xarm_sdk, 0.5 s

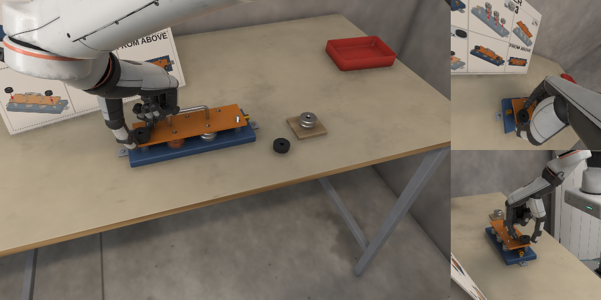R 641 341 71, 0 1 -100, 72 -70 -1, 23, tips 22 36 176, 21 98 178, 9 62 105, -14 57 94, -31 55 84. Camera 139 359 507, 65 -25 -72, -36 -93 0
arm.set_servo_cartesian([640.9, 340.9, 71.4, -179.6, -0.4, 45.8])
arm.set_gripper_position(142)
arm.move_thumb(21.7, 35.8, 176.3)
arm.move_index(21.4, 97.9, 178.1)
arm.move_middle(9.1, 61.7, 105.1)
arm.move_ring(-14.1, 56.9, 93.7)
arm.move_little(-30.7, 55.5, 84.5)

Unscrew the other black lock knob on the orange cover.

arm.set_servo_cartesian([640.4, 341.1, 71.5, -179.8, 0.1, 27.2])
arm.move_thumb(21.9, 36.1, 176.4)
arm.move_index(21.2, 96.9, 178.0)
arm.move_middle(8.9, 61.4, 105.2)
arm.move_ring(-14.1, 57.0, 93.3)
arm.move_little(-30.5, 55.4, 84.7)
